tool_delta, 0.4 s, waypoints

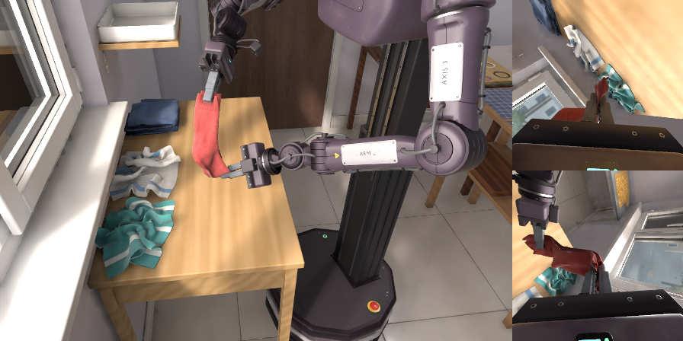R -109 444 808, -22 56 -80, -15 -83 -54, 4. L -79 656 786, -85 47 24, 19 70 -69, 4. Base. Camera 1577, 0 64 77, 100 0 0

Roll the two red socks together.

R504500502499500500496 L498499500502498466496 B500500500
